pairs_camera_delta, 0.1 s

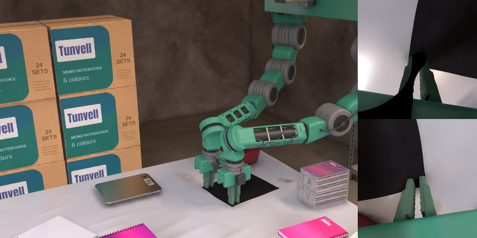R 111 258 1704, -3 90 43, -85 20 -49, 11. L 193 297 1581, 3 95 32, 85 -20 49, 12. Base. Camera 790, -4 -95 -32

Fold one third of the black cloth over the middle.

R: position x=+0 y=+2 z=+1 rotation rx=-0.1 ry=-0.1 rz=+0.1 grip=-11 | L: position x=+0 y=+2 z=+1 rotation rx=+0.0 ry=-0.1 rz=-0.1 grip=-12 | base forward=+0 left=+0 turn_left=+0.0
